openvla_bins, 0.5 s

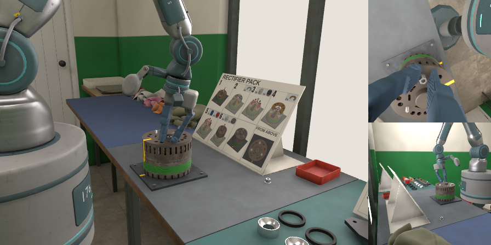R -53 41 825, -23 92 31, -96 -27 11, 17. Camera 399, 0 -96 -27

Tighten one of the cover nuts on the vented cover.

131 129 126 127 60 108 49
